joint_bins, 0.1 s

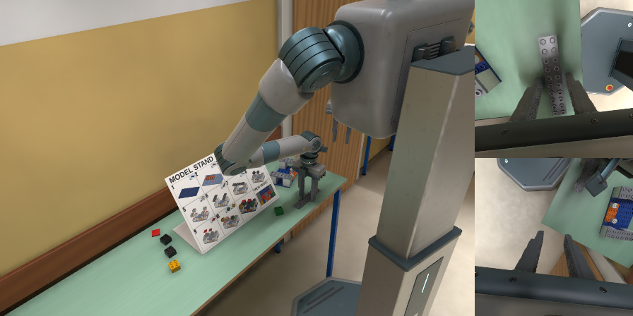R joints 48 48 -81 137 54 -94 141, 362 -201 208, 0 0 -100, 83 56 0, 39. L joints 37 16 -95 102 -144 84 16, 337 -8 15, 0 0 -100, -97 -26 0, 46. Torso joints 915. Base. Camera -449 701 853, 76 -39 -52, -49 -87 -8

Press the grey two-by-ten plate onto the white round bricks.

128 128 128 128 128 128 128 77 128 128 128 128 128 128 128 11 128 128 128 128
